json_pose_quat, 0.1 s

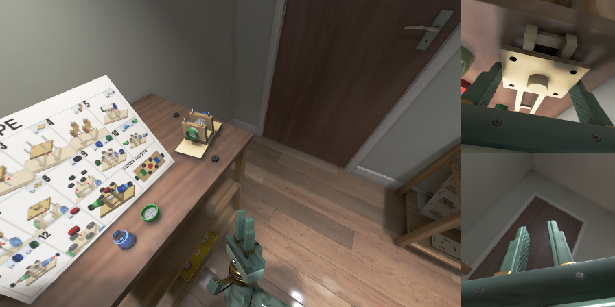R 376 -21 817, 60 0 80, -71 -46 54, 26. L 386 720 783, 41 -23 -88, 49 87 1, 85. Base. Head 3 48. Camera 214 4 1221, 67 3 -74, 5 -100 0
{"right": {"position": [0.376, -0.021, 0.817], "rotation": [0.493, 0.271, 0.167, 0.809], "gripper": 0.026}, "left": {"position": [0.386, 0.720, 0.783], "rotation": [0.236, 0.249, 0.938, -0.059], "gripper": 0.085}, "base": [0.000, 0.000, 0.000], "head": [0.052, 0.833]}

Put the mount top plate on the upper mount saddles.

{"left": {"position": [0.385, 0.721, 0.784], "rotation": [0.236, 0.248, 0.938, -0.059], "gripper": 0.075}, "base": [0.000, 0.000, -0.001]}
